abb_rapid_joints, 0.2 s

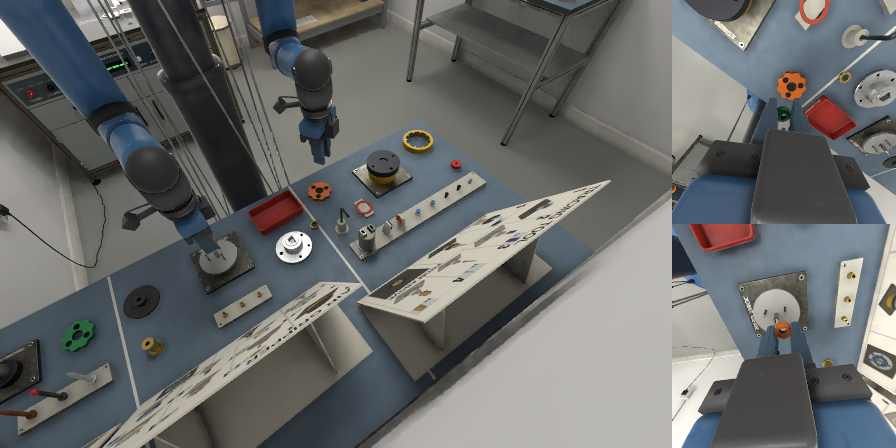R joints -7 -10 119 0 -108 -83, 363 -180 112, 0 0 -100, 100 0 0, 21. L joints -14 -18 129 0 -111 44, 304 159 131, -1 0 -100, 50 -87 0, 21. Torso joints 820. Base. Camera 832 -121 680, -50 28 -82, 56 83 -5
T_ROB_R: MoveAbsJ [-7.3,-10.4,118.7,0.1,-108.2,-82.5], vmax, fine, tool0;
T_ROB_R: g_MoveTo 20.9;
T_ROB_L: MoveAbsJ [-14.2,-18.3,128.7,0.0,-110.7,44.0], vmax, fine, tool0;
T_ROB_L: g_MoveTo 21.0;
Set_torso [820.3];
Set_base [0.0,0.0,0.0];

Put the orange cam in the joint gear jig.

T_ROB_R: MoveAbsJ [-6.5,-11.7,118.8,0.0,-106.8,-83.4], vmax, fine, tool0;
T_ROB_R: g_MoveTo 0.0;
T_ROB_L: MoveAbsJ [-14.1,-18.3,128.7,0.0,-110.7,43.9], vmax, fine, tool0;
T_ROB_L: g_MoveTo 0.0;
Set_base [0.0,-0.2,0.0];
